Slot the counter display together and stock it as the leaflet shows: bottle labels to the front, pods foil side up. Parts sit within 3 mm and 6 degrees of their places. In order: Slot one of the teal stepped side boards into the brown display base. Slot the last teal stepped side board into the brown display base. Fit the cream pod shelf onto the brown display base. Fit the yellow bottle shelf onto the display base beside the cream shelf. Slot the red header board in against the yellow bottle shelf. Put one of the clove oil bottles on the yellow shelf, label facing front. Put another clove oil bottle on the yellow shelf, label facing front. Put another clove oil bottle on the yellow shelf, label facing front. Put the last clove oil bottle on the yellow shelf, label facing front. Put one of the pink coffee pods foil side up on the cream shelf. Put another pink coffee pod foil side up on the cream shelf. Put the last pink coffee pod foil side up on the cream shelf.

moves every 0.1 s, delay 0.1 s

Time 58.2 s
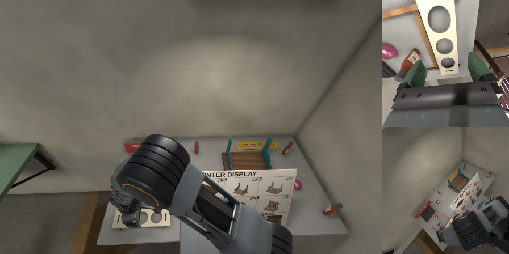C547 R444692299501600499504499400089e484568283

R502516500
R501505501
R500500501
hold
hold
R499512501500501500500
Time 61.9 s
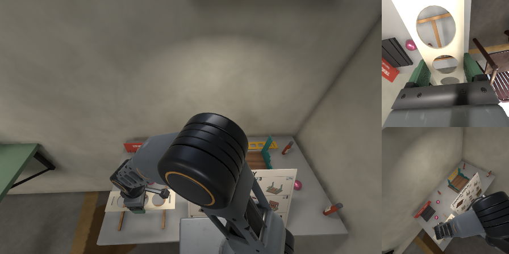C547 R454661304500600499502499400071e505550278

R528456510
R535462511
R542471512
R547481512
R551489512
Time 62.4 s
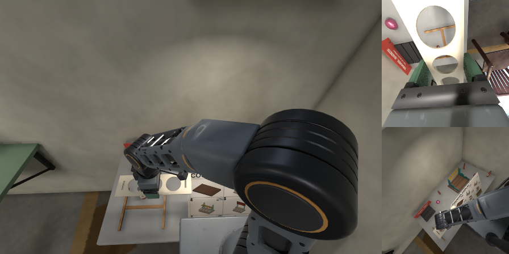C547 R471639309500600499502499400071e527541269

R553495512
R553498512
R553500512
R553500513
R553500515
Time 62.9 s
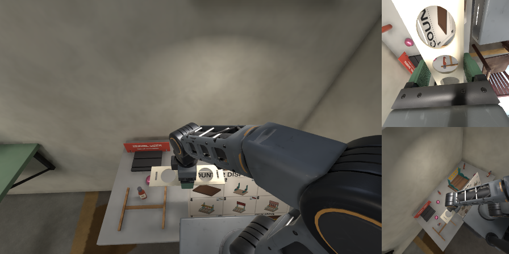C547 R499636315500600499502499400071e540540258

R551500518
R550501522
R549501526
R547500528501499499500
R546501529
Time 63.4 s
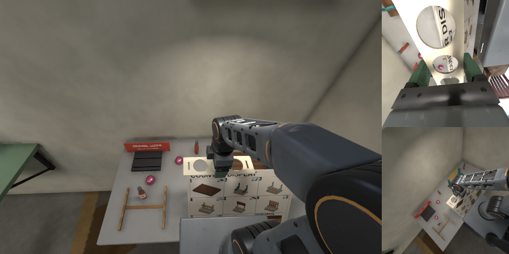C547 R526636325499600498502499400071e539540257

R547502530
R548504530
R547507529500500498500
R545515526
R542524523500500499500
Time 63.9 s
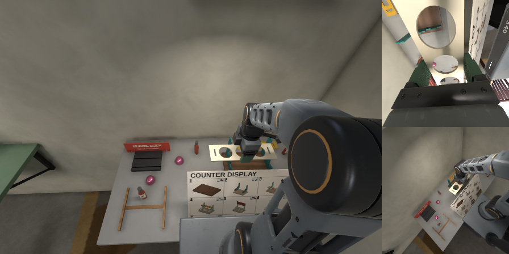C547 R551638340500600499503499400071e541541272

R537534519
R531541516
R525546512
R522550510
R519552508
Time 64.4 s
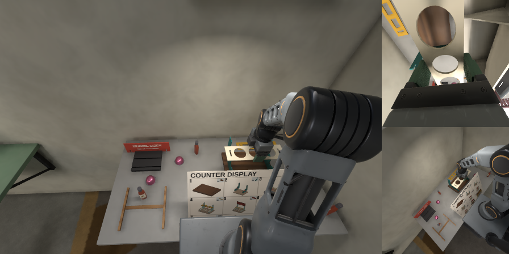C547 R569656350500600498503498400071e550548293

R516552507
R513552505
R511550504
R507542502
R503531500
